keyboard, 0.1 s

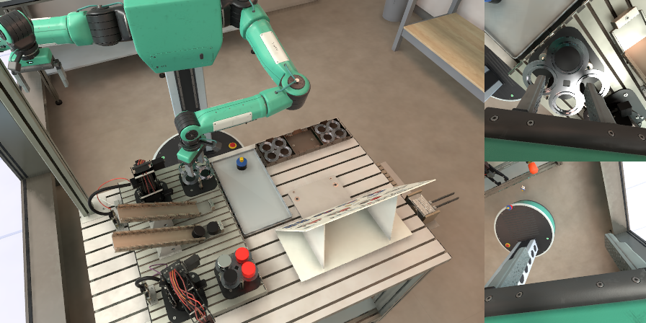R -644 757 922, -1 100 1, -98 -1 -21, 110. L -178 1011 780, 0 100 2, -46 2 -89, 57. Base. Camera 1926, -1 78 62, 100 1 0

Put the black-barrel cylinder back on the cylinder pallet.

L> d12 r3 w6 e1
